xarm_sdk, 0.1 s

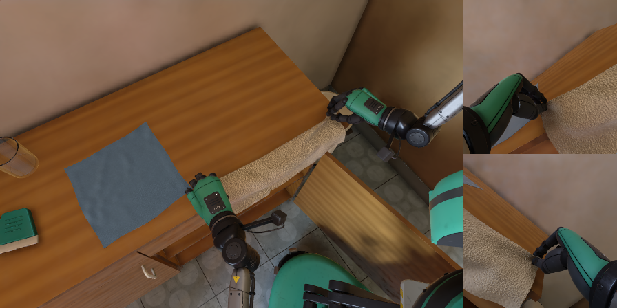R 216 -539 848, 47 -26 -84, 72 -43 54, 0, tips 16 34 125, 21 49 125, 8 50 126, -12 47 122, -27 49 109. L 490 -261 846, 36 -40 -84, -56 63 -54, 0, tips 15 -35 125, 21 -50 125, 3 -51 127, -12 -47 122, -28 -49 110. Camera 372 -41 1518, 11 -42 -90, -97 -24 -1
right.set_servo_cartesian([216.0, -539.1, 848.1, 147.3, -0.9, 59.9])
right.set_gripper_position(0)
right.move_thumb(15.8, 34.3, 125.0)
right.move_index(21.3, 48.6, 125.1)
right.move_middle(7.7, 50.2, 126.0)
right.move_ring(-12.4, 46.9, 122.0)
right.move_little(-27.1, 48.9, 109.4)
left.set_servo_cartesian([489.6, -261.5, 846.0, -147.3, 0.0, -138.6])
left.set_gripper_position(0)
left.move_thumb(15.1, -35.3, 124.7)
left.move_index(21.1, -49.6, 125.4)
left.move_middle(3.2, -50.7, 127.0)
left.move_ring(-12.4, -47.0, 122.0)
left.move_little(-27.6, -48.9, 109.6)

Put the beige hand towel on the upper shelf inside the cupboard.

right.set_servo_cartesian([238.9, -560.5, 839.6, 148.1, -0.8, 56.4])
right.move_thumb(19.7, 70.3, 108.2)
right.move_index(18.3, 30.3, 116.3)
right.move_middle(5.4, 39.9, 120.5)
right.move_ring(-12.4, 47.3, 122.0)
right.move_little(-27.5, 49.7, 109.4)
left.set_servo_cartesian([502.7, -275.7, 838.6, -147.7, 0.2, -138.6])
left.move_thumb(18.8, -70.2, 108.0)
left.move_index(18.4, -30.3, 115.6)
left.move_middle(5.2, -37.9, 120.0)
left.move_ring(-12.4, -47.8, 121.9)
left.move_little(-27.7, -49.3, 109.5)
